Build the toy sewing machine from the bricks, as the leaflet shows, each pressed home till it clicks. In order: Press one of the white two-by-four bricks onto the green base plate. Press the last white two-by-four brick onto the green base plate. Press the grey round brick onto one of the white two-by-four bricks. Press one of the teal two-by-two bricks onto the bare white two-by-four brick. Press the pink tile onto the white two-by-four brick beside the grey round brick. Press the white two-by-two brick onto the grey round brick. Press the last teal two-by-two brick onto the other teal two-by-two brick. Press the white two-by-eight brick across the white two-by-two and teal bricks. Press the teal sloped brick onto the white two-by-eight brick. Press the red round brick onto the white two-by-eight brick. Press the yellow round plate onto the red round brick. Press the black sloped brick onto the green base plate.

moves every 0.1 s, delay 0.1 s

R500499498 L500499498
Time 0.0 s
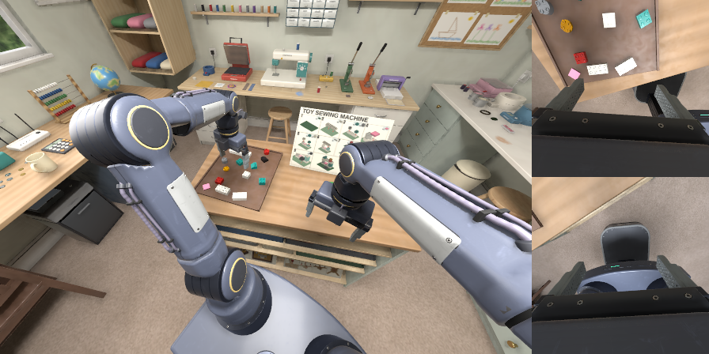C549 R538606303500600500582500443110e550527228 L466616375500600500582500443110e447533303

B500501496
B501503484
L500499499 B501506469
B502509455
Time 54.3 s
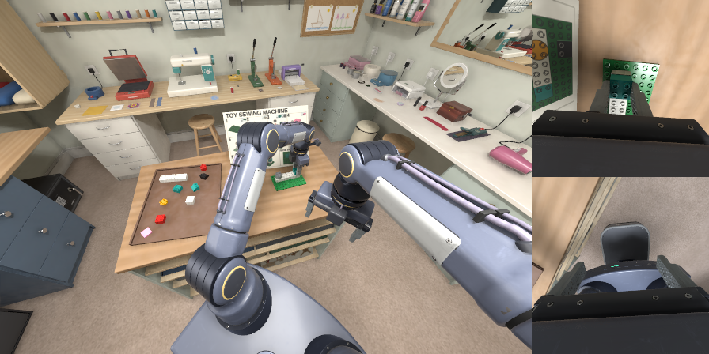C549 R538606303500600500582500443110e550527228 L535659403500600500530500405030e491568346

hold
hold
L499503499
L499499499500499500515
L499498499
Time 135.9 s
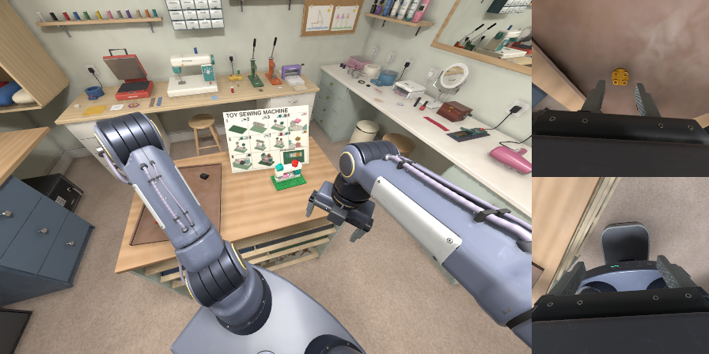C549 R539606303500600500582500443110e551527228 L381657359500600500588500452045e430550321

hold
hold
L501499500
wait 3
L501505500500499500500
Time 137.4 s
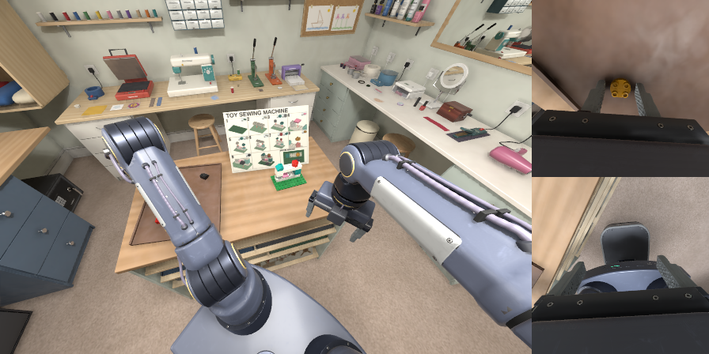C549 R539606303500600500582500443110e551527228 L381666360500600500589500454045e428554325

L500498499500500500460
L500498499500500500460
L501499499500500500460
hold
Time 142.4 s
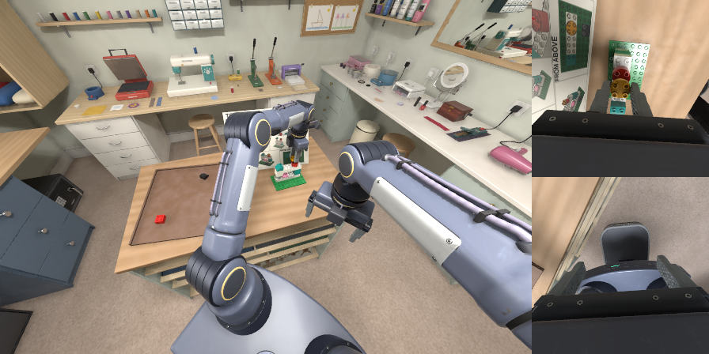C549 R538606303500600500582500443110e550527228 L530637402499600499532499405030e485558340

L503504500
L502503500
L501502499
hold
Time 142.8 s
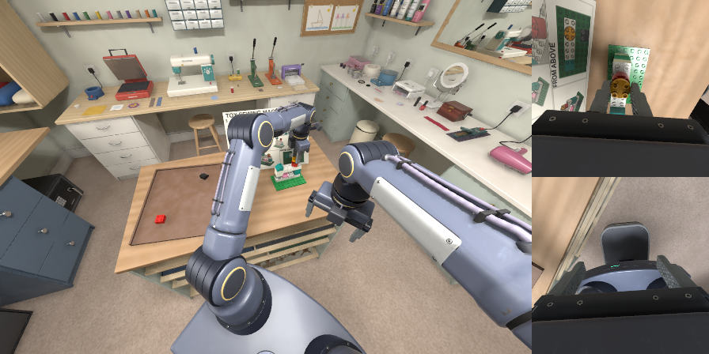C549 R538606303500600500582500443110e550527228 L532639402500600499532500405030e487560341

hold
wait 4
L499499498
hold
hold
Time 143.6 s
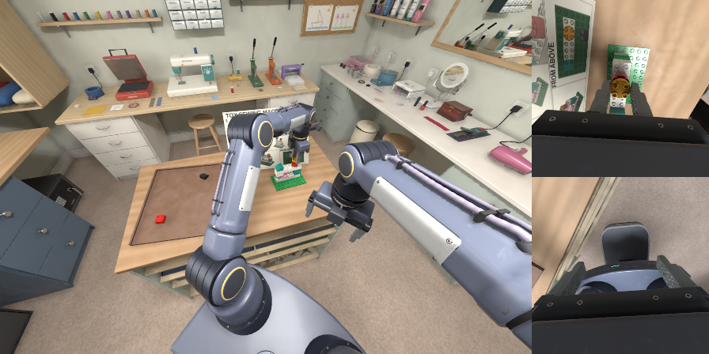C549 R538606303500600500582500443110e550527228 L531640402500600499532500405030e487560341

hold
L500503499
L500505499500501500500
L500505499500502500500
L500502500501503500500
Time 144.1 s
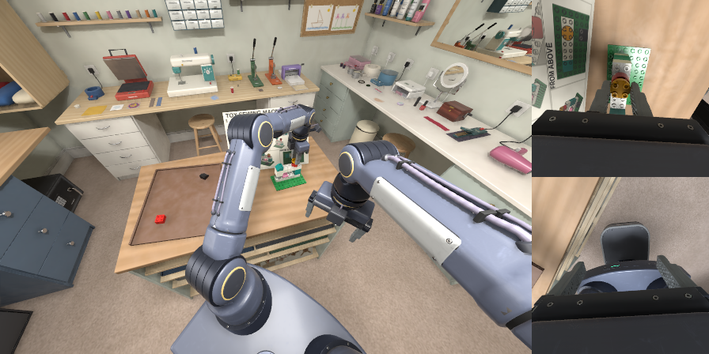C549 R538606303500600500582500443110e550527228 L531641402500600499531499405030e487560341

L499500499501499500500
L499500498500496500500
L500500497500499500500
L501500497500503500500
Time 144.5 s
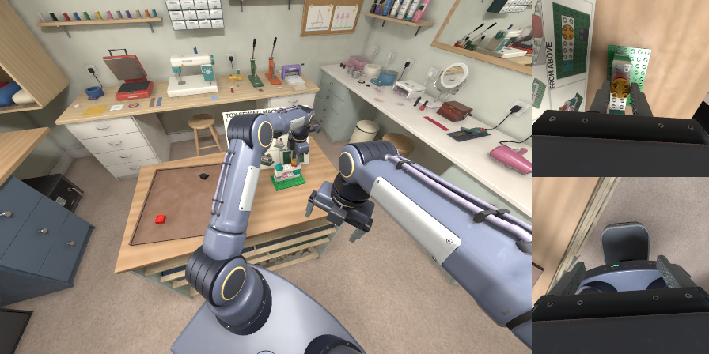C549 R538606303500600500582500443110e550527228 L531642402500600500532500405030e487560341

L502500498500501500500
L501501500500497500500
L500503500500498500500
L499505499500501500500
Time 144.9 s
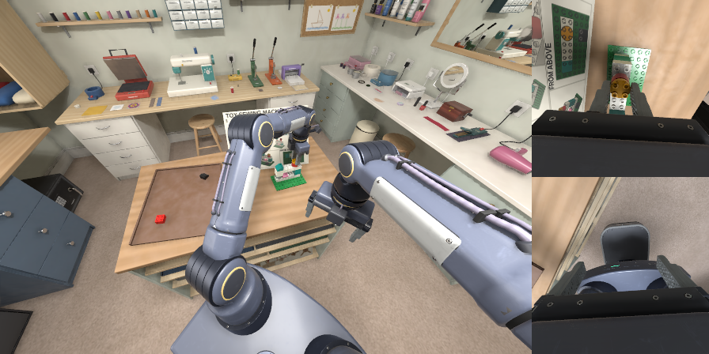C549 R538606303500600500582500443110e550527228 L532642402500600500532500405030e487560342

L499508499
L499511499
hold
hold
hold
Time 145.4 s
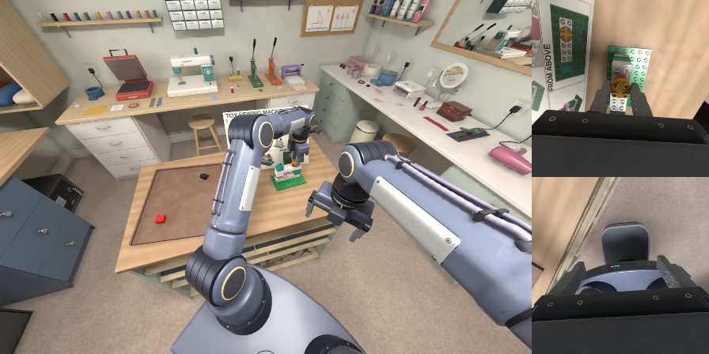C549 R538606303500600500582500443110e550527228 L532643403500600500531500405030e487561342

L499504499
L499500499500500500515
L499499499
hold
hold
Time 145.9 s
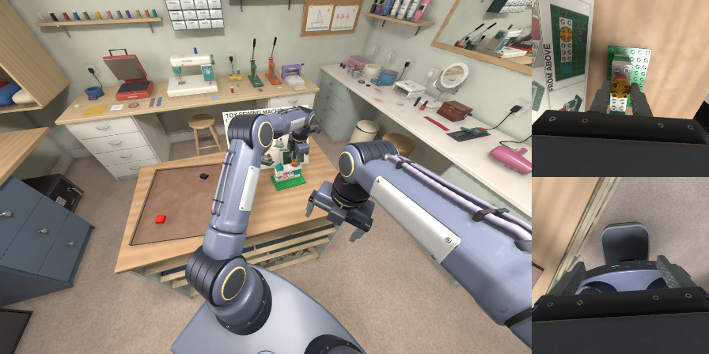C549 R538606303500600500582500443110e550527228 L531643402500600500531500405030e487561342

hold
hold
hold
hold
L499490499
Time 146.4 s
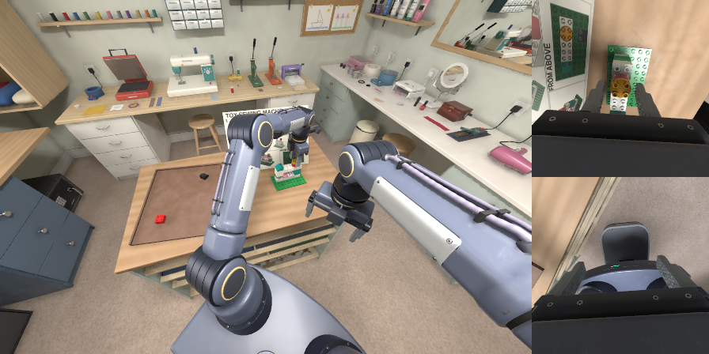C549 R538606303500600500582500443110e550527228 L531643402500600500531500405045e487560341

L494481499
L478478498500498500500
L462482498500495500500
L452489499500492500500
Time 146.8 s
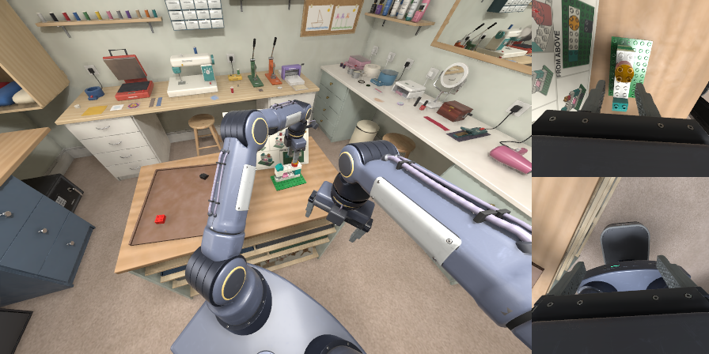C549 R538606303500600500582500443110e550527228 L525636402500600500533500406045e484557340

L448495498500490500500
L448500497500490500500
L449501497500489500500
L448503497499489500500
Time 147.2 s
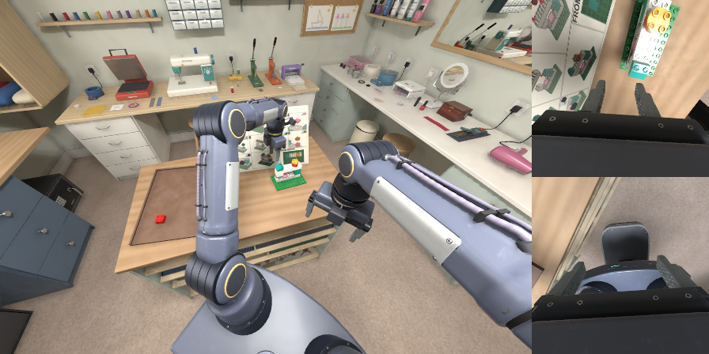C549 R538606303500600500582500443110e550527228 L503634402500600500546500411045e471550335

L446504496499488500500
L447504496500488501500
L447504496500488501500
L449505497500488500500
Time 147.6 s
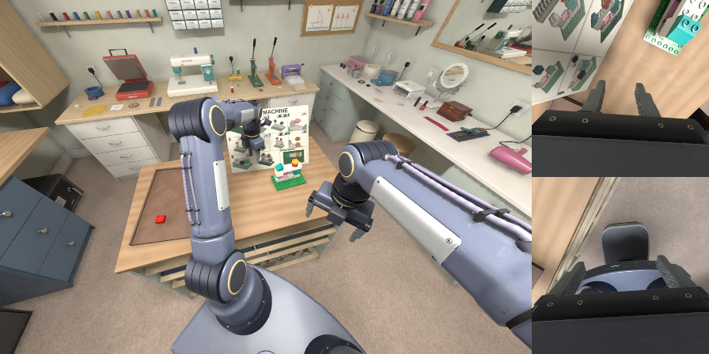C549 R538606303500600500582500443110e550527228 L480636401500600500561500421045e462547332

L448506498500487500500
L450508498500488500500
L447509499500488501500
L448511498500488500500
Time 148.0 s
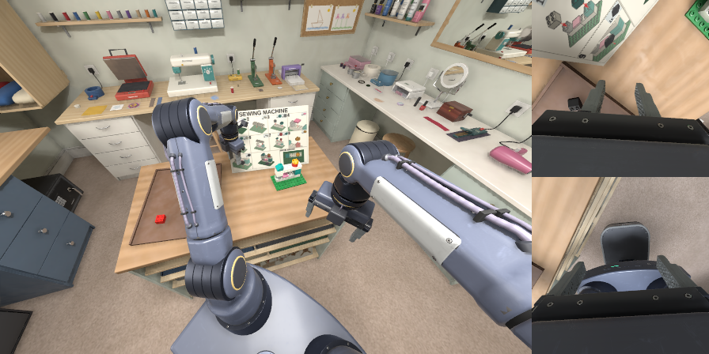C549 R538606303500600500582500443110e550527228 L458640400500600499575499434045e454547330

L450513498501488500500
L449514498501489500500
L451514498500490501500
L456515497500491501500
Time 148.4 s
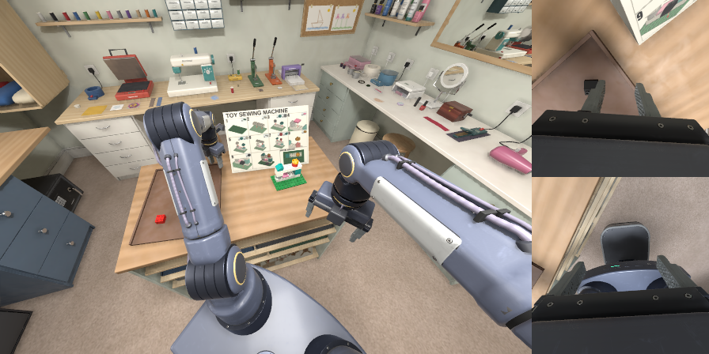C549 R538606303500600500582500443110e550527228 L435646400500600500585500448045e448550331

L462516497500493500500
L470515497500495500500
L480513496500497500500
L490510497
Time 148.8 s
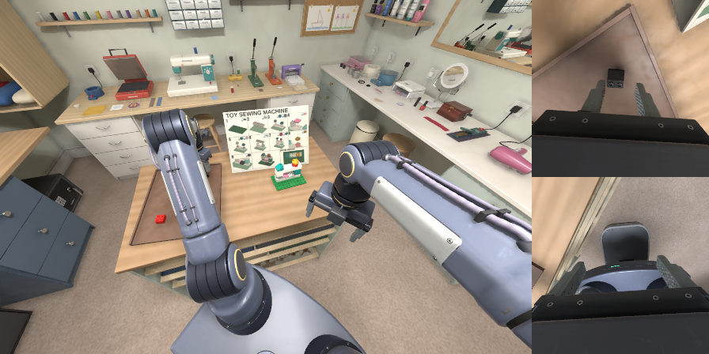C549 R539606303500600500582500443110e550527228 L420653399500600499590499456045e443555335

L496507498
L499503499
hold
hold
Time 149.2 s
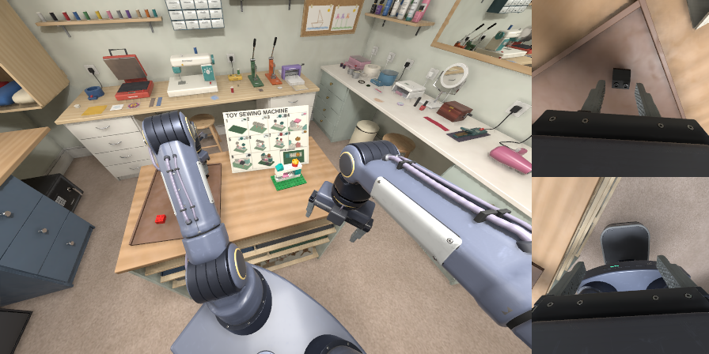C549 R539606303500600500582500443110e550527228 L418656399500600499590500456045e441557336

hold
hold
hold
L501498499
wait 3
L501505499
L501512499
L501516499
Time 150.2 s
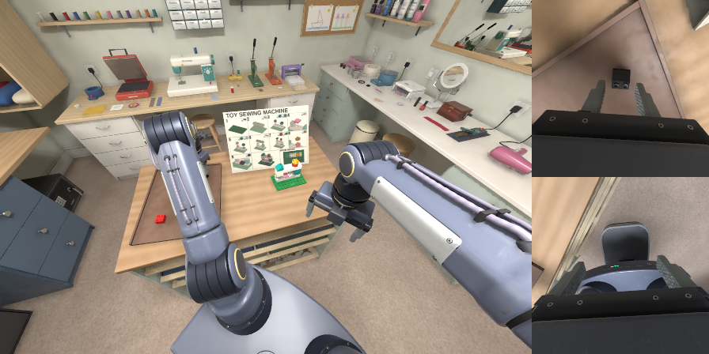C549 R539606303500600500582500443110e550527228 L418657399500600499590500456045e441557336

L500515499
L500511499
L500507499
hold
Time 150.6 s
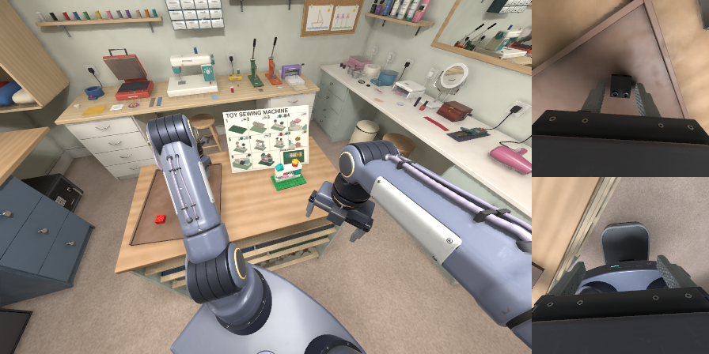C549 R539606303500600500582500443110e550527228 L419663399500600499590499456045e441560338

L500500498
L500498498501500500460
L500498499501500500460
L500499499500500500460
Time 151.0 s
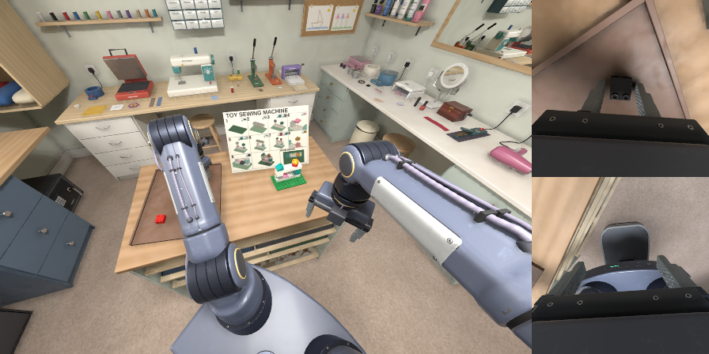C549 R539606303500600500582500443110e550527228 L419664399500600500590500456045e440560339

hold
hold
L500498499500500500465
hold
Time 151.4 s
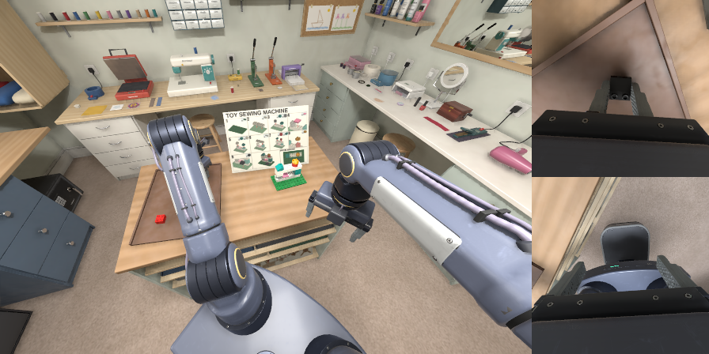C549 R539606303500600500582500443110e550527228 L418664399500600499590500456031e440561339

hold
hold
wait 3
L500491498
L500481498
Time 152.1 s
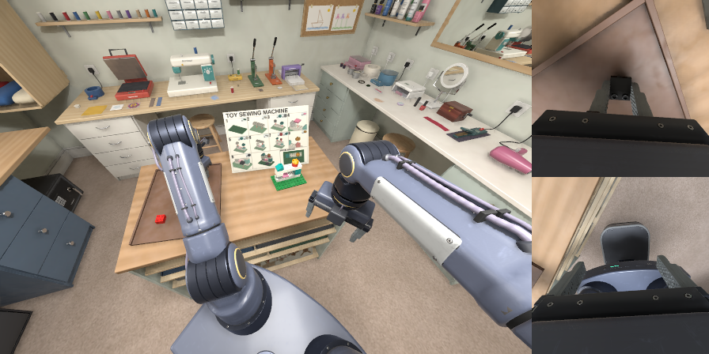C549 R539606303500600500582500443110e550527228 L418664399500600499590499456030e440561339

L501472498
L501470499
L501479499
hold
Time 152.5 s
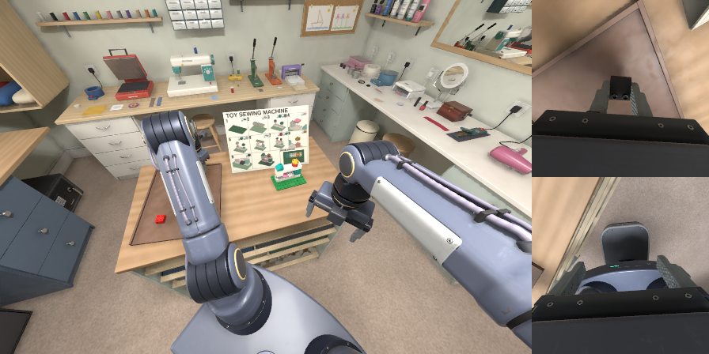C549 R539606303500600500582500443110e550527228 L419653399500600500590500456030e441556335

hold
L500499499
L502498499
L509496497501504500500
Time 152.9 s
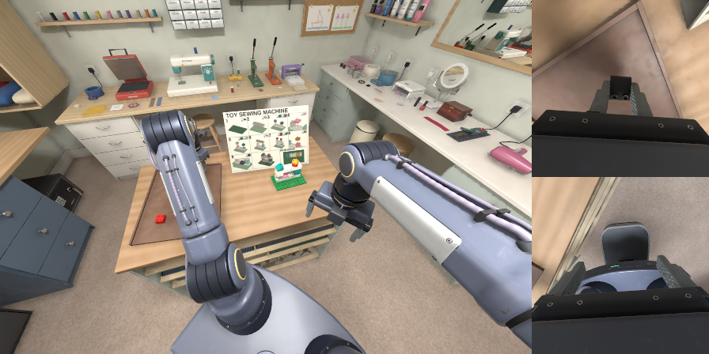C549 R539606303500600500582500443110e550527228 L419652399500600499590499456030e441555335

L519494494501509500500
L533492490500516501500
L546490487500522500500
L550488485500526500500
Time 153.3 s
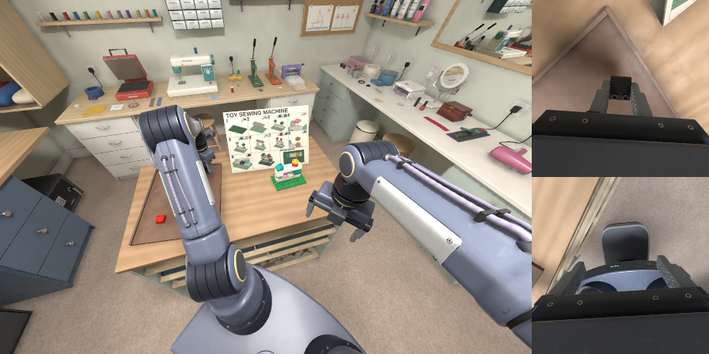C549 R539606303500600500582500443110e550527228 L429650397500600500581500441030e444552332

L550487485500529500500
L550487486499530500500
L550487486499531500500
L551487486500533500500
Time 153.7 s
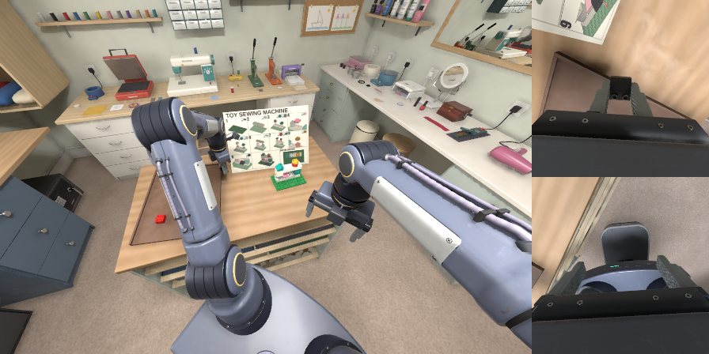C549 R538606303500600500582500443110e550527228 L451645391500600500549500413030e448545325

L551487487500533499500
L551487487500534499500
L551487486500534500500
L551488487500534500500
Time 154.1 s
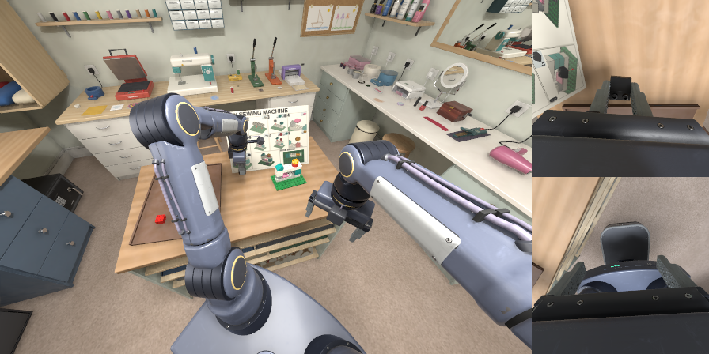C549 R538606303500600500582500443110e550527228 L473640386500600500500500400030e451541322

L554490489500534500500
L553492493500534500500
L551494496500533499500
L552495499500532499500
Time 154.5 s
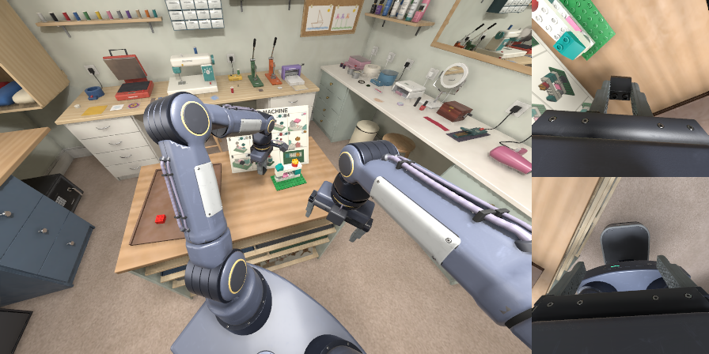C549 R538606303500600500582500443110e550527228 L495636382499600500451500413030e456541323

L554496503500531500500
L552498506500529500500
L551500509500528499500
L548502511500524499500
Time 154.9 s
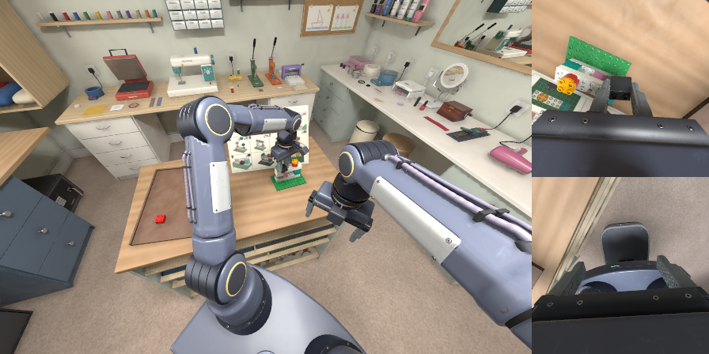C549 R538606303500600500582500443110e550527228 L518635384500600499417499444030e465547332

L542505511501520500500
L531508508501514500500
L519509505501508499500
L510508502
